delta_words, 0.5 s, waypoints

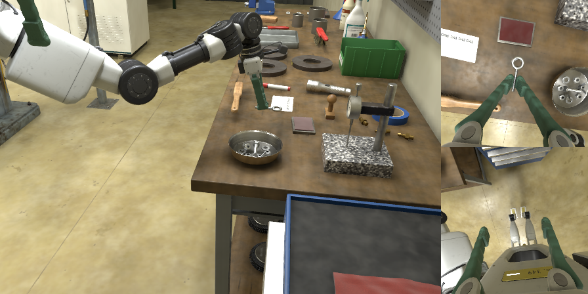R -291 174 557, 0 100 0, -16 0 -99, 124. L 138 518 1152, 26 97 -3, -13 0 -99, 5. Camera 593, 1 50 86, 100 -1 0

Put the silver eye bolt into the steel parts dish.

R right 0 L left 51 up 3 near 157 ccw 20 tipright 9 close 5
